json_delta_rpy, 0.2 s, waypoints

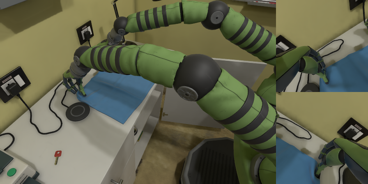R 883 -76 824, 0 0 -100, 100 0 0, 34, tips 15 16 147, 23 66 144, 6 65 144. L 881 157 824, 0 0 -100, -100 -1 0, 34, tips 15 -17 147, 23 -66 144, 6 -66 144. Camera 412 539 1379, 29 -63 -72, -91 -41 0

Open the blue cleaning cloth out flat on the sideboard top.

{"right": {"position": {"x": 2.6, "y": 0.6, "z": 8.9}, "grip": 0.32, "thumb": {"thumb_x": 0.0, "thumb_y": -1.5, "thumb_z": -0.1}, "index": {"index_x": -0.1, "index_y": 0.5, "index_z": -0.5}, "middle": {"middle_x": 0.0, "middle_y": 3.2, "middle_z": -0.1}}, "left": {"position": {"x": 2.5, "y": 0.6, "z": 8.8}, "grip": 0.32, "thumb": {"thumb_x": 0.2, "thumb_y": 2.6, "thumb_z": -0.2}, "index": {"index_x": 0.9, "index_y": -1.5, "index_z": 0.8}, "middle": {"middle_x": 0.0, "middle_y": -1.7, "middle_z": 0.3}}}
